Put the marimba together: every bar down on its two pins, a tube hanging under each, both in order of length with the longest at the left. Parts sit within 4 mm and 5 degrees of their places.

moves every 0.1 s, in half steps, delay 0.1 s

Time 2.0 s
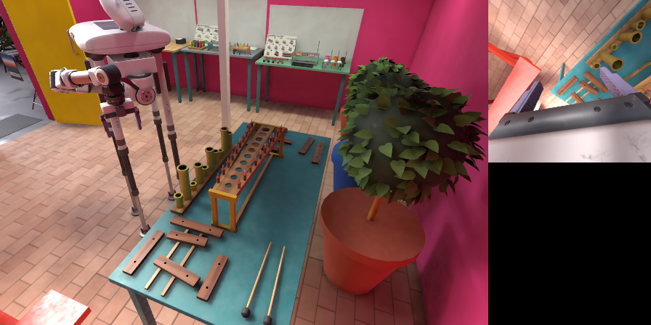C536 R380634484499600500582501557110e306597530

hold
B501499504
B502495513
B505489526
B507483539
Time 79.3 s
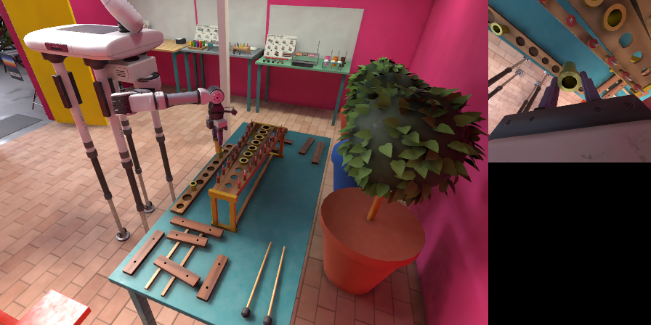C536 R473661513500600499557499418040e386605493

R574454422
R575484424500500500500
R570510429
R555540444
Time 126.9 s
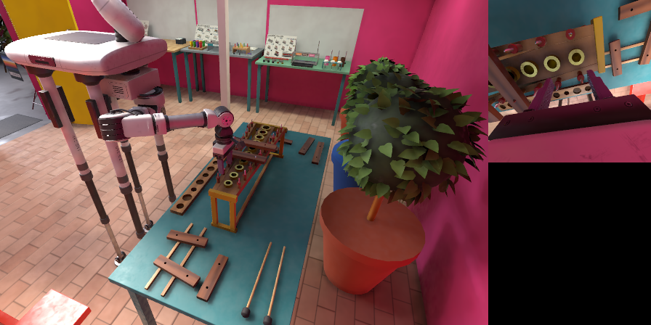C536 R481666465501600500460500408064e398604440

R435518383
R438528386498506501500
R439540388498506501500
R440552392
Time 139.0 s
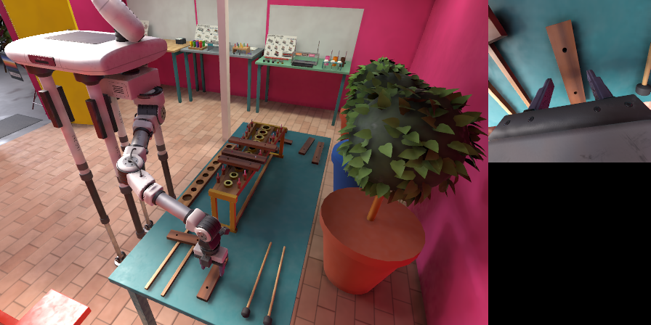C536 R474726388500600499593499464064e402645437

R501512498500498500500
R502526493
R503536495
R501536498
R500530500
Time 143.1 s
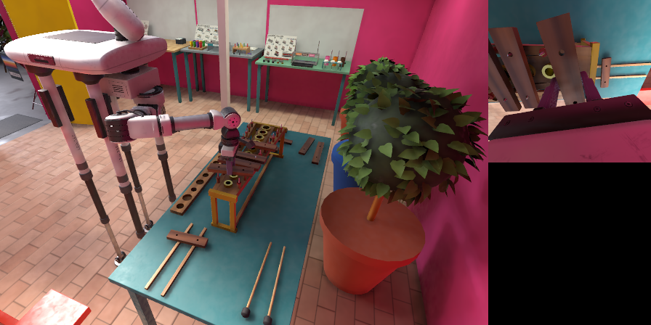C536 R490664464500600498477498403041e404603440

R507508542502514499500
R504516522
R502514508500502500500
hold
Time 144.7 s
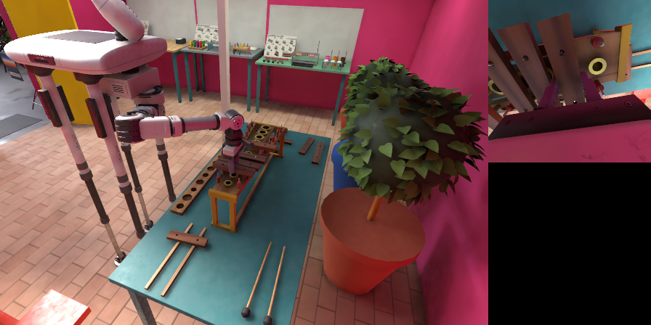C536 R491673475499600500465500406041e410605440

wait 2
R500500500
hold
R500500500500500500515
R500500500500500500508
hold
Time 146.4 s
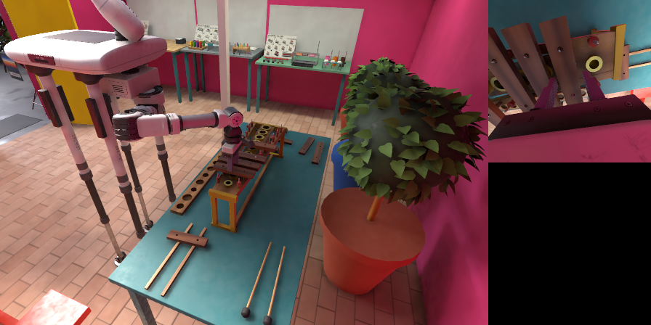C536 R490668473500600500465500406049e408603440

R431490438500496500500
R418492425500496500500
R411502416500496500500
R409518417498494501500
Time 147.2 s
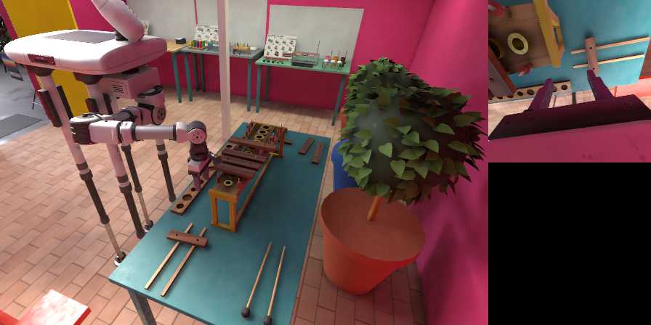C536 R459673445500600499470499405064e370609442

R447600448500498500500e455556510
R453606455498498499500e457564510
R459610463498498501500
R464612468
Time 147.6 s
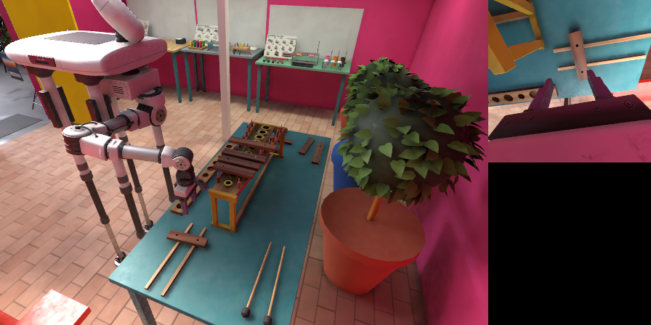C536 R447694435500600500472500404064e360621444

R475610478
R484598486
R492572494
R497548497
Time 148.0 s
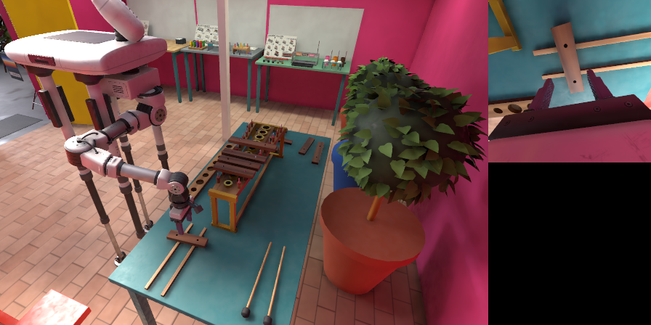C536 R442716430499600499472499404064e358632445

R500524500
hold
hold
hold
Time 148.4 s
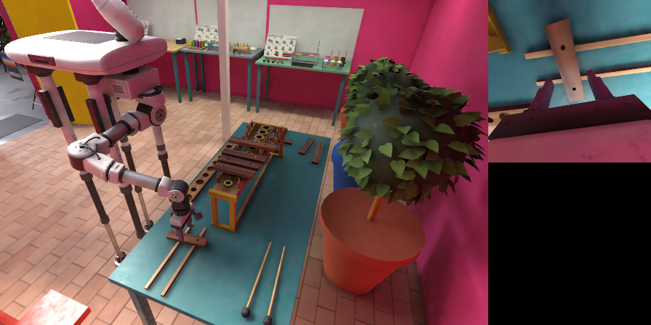C536 R441722429500600499472499404064e358635444

R504514499500498500500
R506528498
R506536498502498499500
R504536499
R499532498499498498500
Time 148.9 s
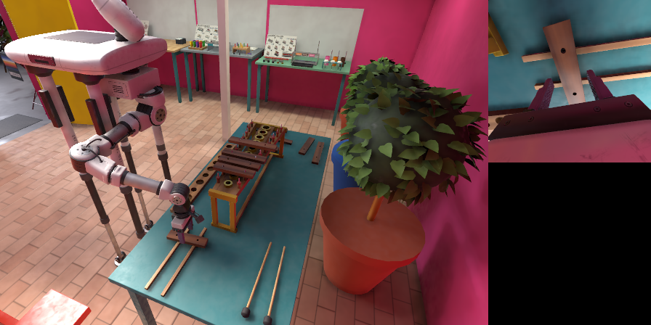C536 R442727429500600500473500404064e360638444

R500526500
R500514500
hold
hold
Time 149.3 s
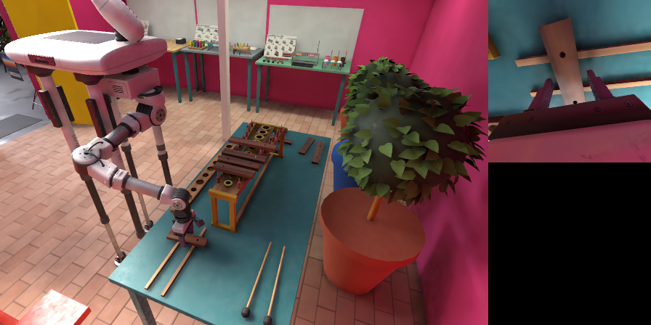C536 R442732429501600500474500403064e360641444

R500500500500500500464
hold
hold
hold
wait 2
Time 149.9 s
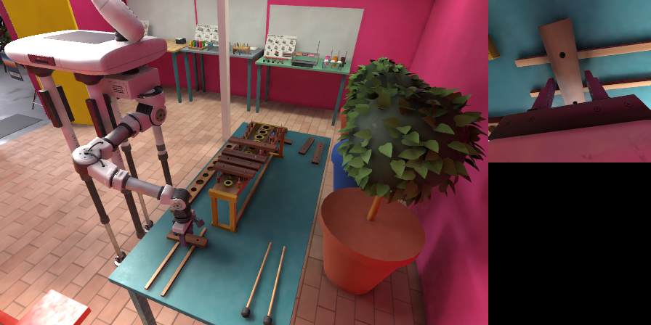C536 R442732429501600499474500403049e360641444

hold
hold
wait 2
R500478500
R501452502e494476500
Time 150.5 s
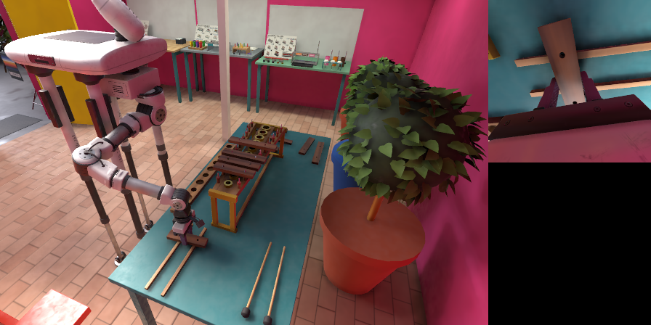C536 R442732429500600500474500403041e360641444

R510416508e496464499
R521394515
R528376519500502500500
R531374525
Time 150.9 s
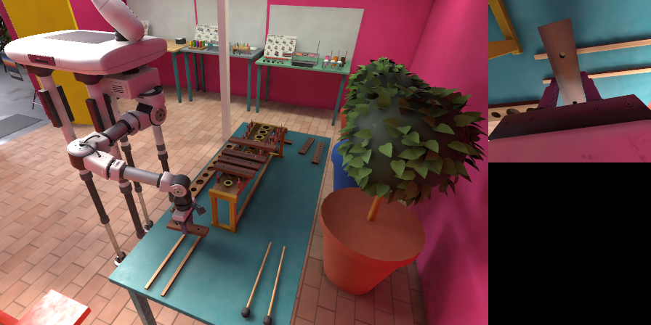C536 R445714431501600499474499403041e359633444

R536370527501502502500
R541372530
R552380538500504500500
R564392545502506499500
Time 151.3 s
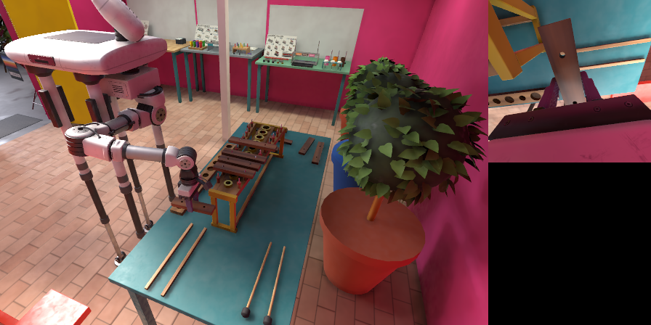C536 R453687437500600499472499404041e364619443

R578408558502506499500
R588424565501506502500
R596442572500506500500
R595456570500506500500
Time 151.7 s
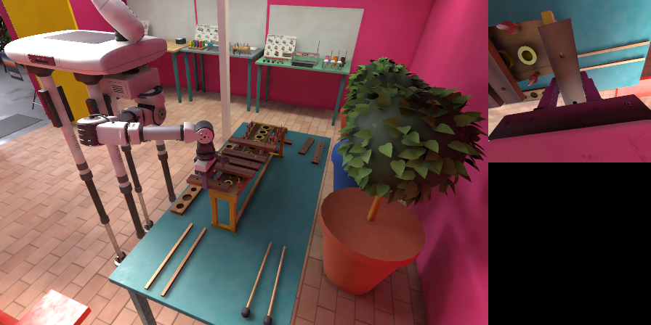C536 R469669449499600499468499405041e378608440

R580470559500506500500
R560482544
R536500526
R518514512
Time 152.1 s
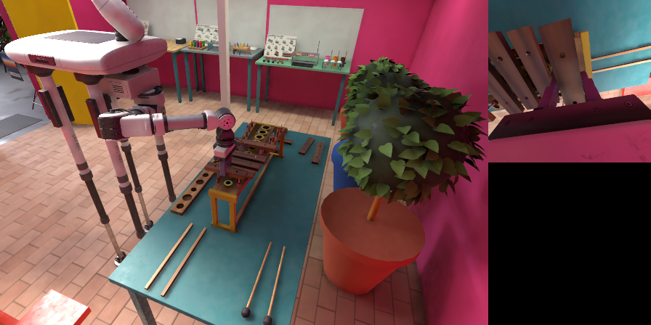C536 R485664460499600499465499406041e397603440

R505514505
hold
hold
hold
R499508498502502499500
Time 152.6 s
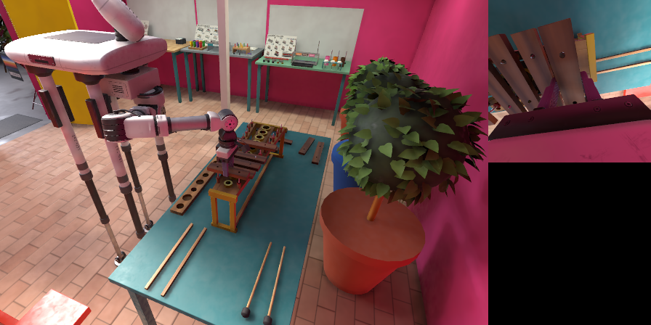C536 R486666461499600499465499406041e400604440

R499516498
R498520499501500498500e495522495
R498520501e497518497
R500522500
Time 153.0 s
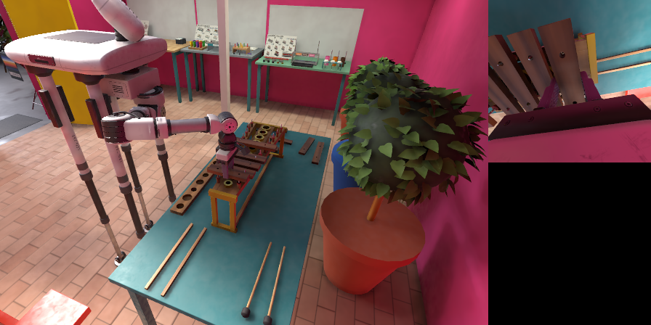C536 R486669460500600500464500407041e399606439

R500522500
R500524500
R500524500
hold
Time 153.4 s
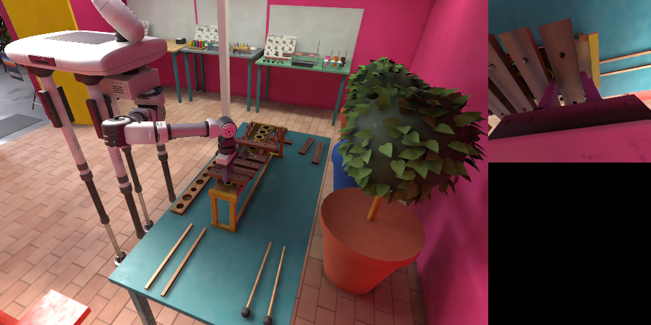C536 R486674461501600500465500407041e399609438

R500504500
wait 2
R500500500500500500514
R500500500500500500508
hold
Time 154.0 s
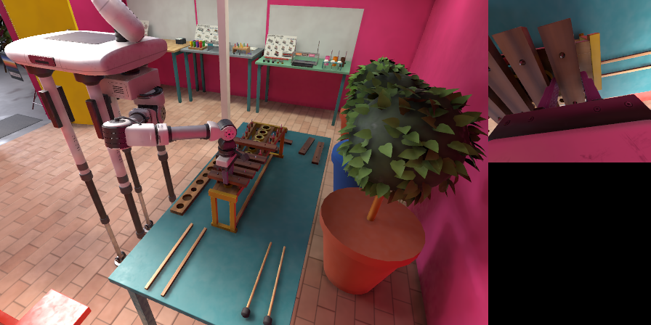C536 R486676461501600500464500407041e399609438

hold
R500494500
R500482500
R500466500
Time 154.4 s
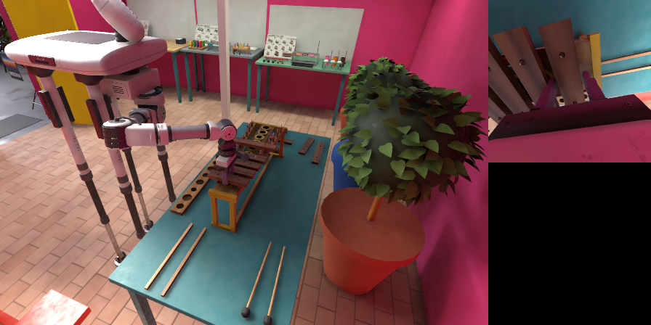C536 R486675461501600500465500407049e399609438

R500452500
R500450500
R500456500
R498472501
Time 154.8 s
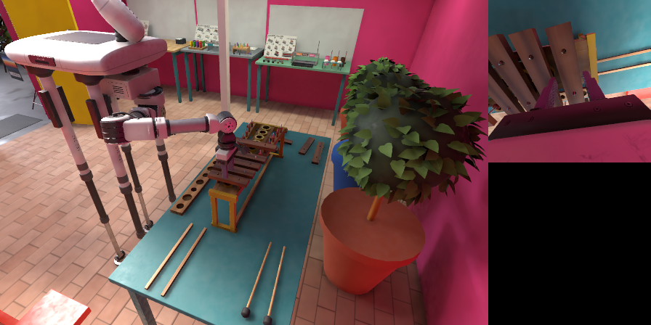C536 R486667461501600500464500407049e399605439

R500488500
hold
hold
hold
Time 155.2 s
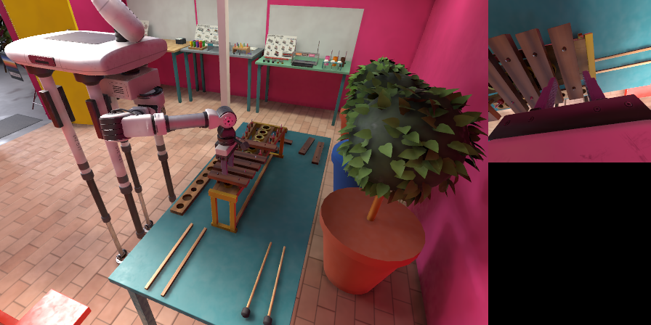C536 R486663460501600500464500407049e399604440

B500501500
B500503500
B501506500
B501508500
B501511500
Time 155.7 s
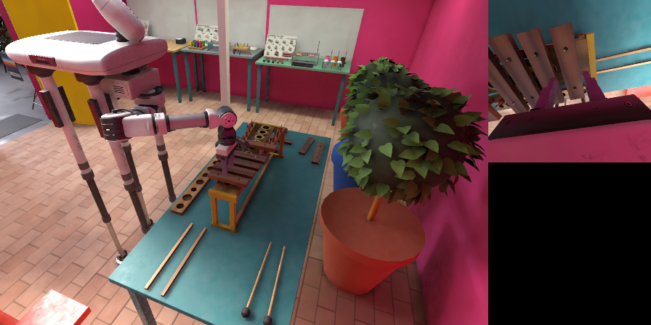C536 R486663461501600500464500407049e399604441

B502514500
B503518500
B503521500
B503523500
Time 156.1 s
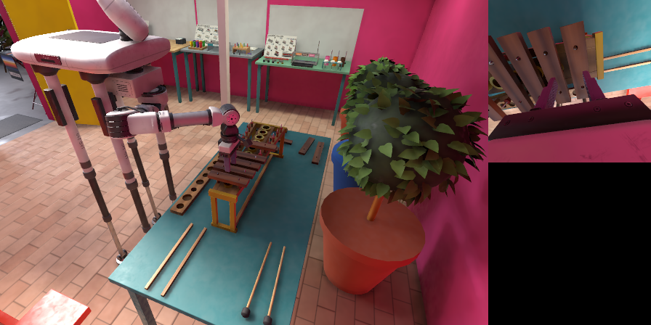C536 R489663466501600500464500407049e402604446

B503525500
B504528500
B504530500
B504533500
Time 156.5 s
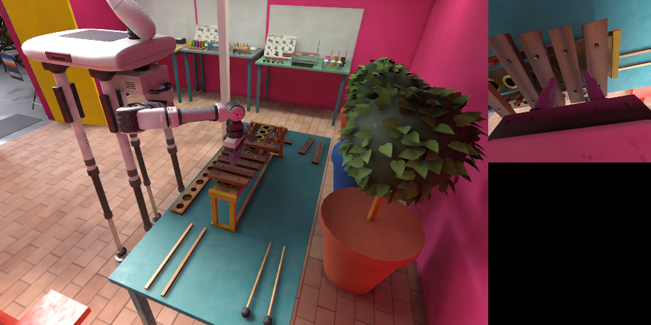C536 R494663476501600500464500407049e407604455

B504535500
B505537499
B506538500
B506540500
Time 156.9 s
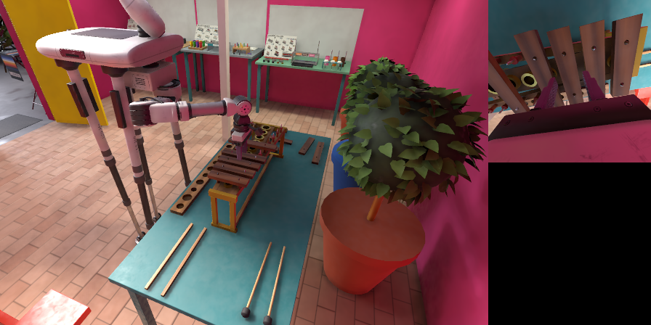C536 R501663488501600500464500407049e413604468

B505542500
B505544499
B506545500
B507545500
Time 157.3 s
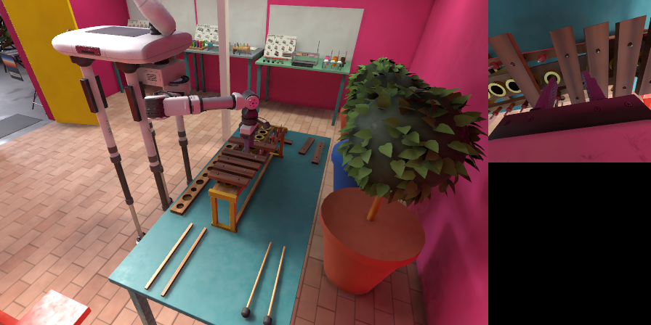C536 R509663504501600500464500407049e422604483

B506546500
B506547500
B506548500
B507548500
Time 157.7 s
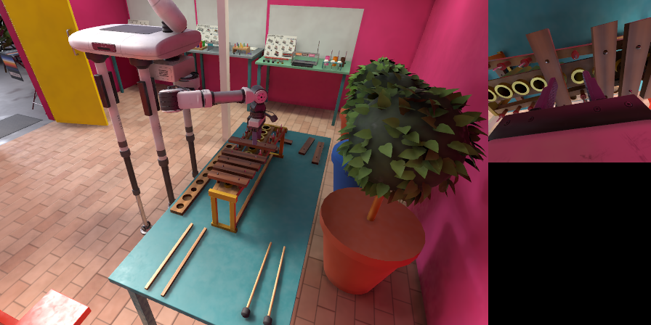C536 R518663520501600500464500407049e431604500

B507548500
B506548500
B506547500
B506547499
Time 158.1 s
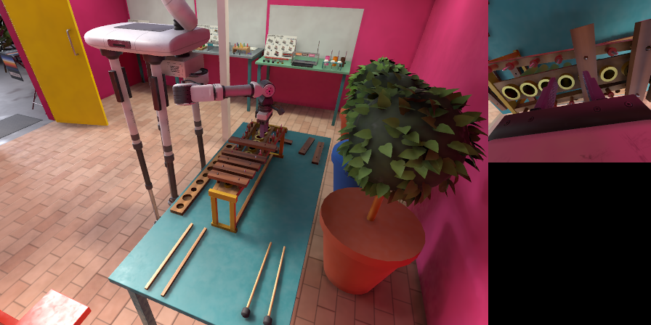C536 R528663538501600500464500407049e440604518

B507546499
B506546500
B506545500
B506544500
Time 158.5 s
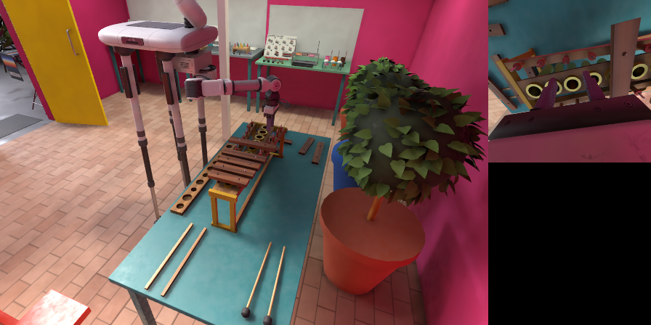C536 R537663555501600500464500407049e450604535

B506542500
B505540500
B505538500
B505537500
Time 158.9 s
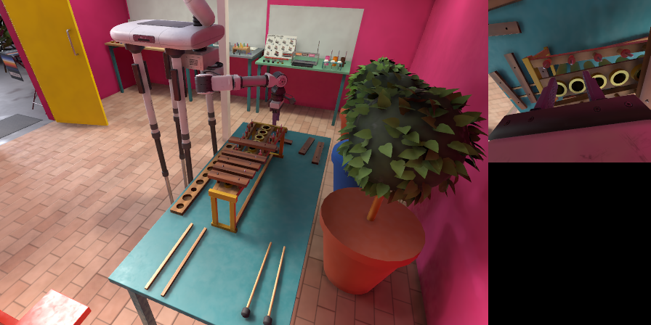C536 R546663571501600500464500407049e458604550

B505535500
B504533500
B504530500
B504528500
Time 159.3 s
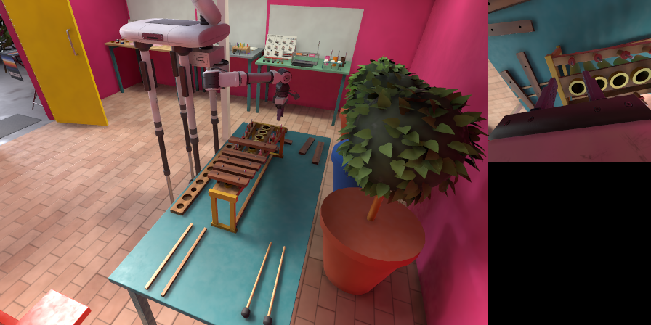C536 R553663584501600500464500407049e465604563

B503525500
B503523500
B503520500
B503517500
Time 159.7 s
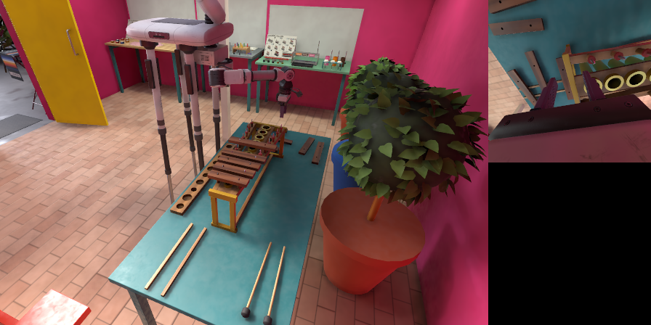C536 R558663594501600500464500407049e470604573

B502514500
B501512500
B501509500
B501506500
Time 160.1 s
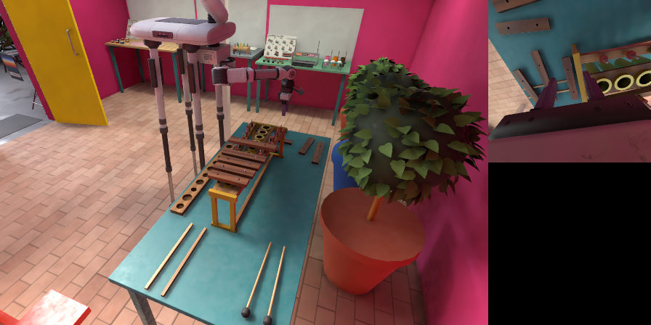C536 R561663599501600500464500407049e473604579

hold
hold
hold
hold
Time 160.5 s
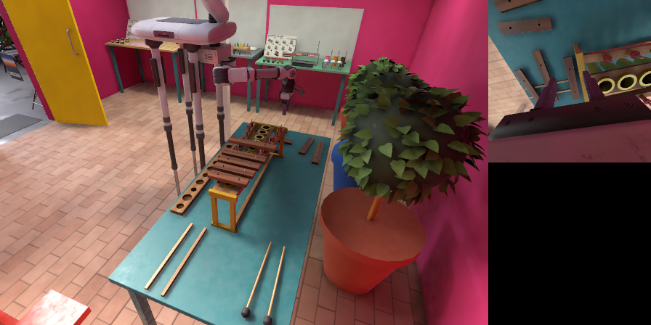C536 R561663600501600500464500407049e474604580

hold
R504492501500498500500
R511490501500496500500
R526506503500488500500
R542532503500478500515
